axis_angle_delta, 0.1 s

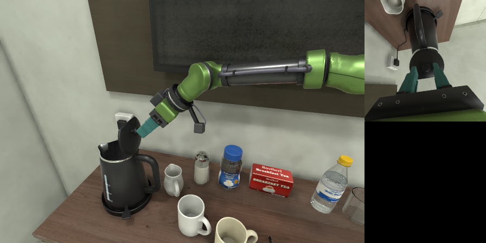R 496 324 311, 51 49 -71, -70 72 0, 40. Camera 59 455 574, 76 -43 -48, -49 -87 0

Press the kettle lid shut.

position: 0.3 0.4 -0.2
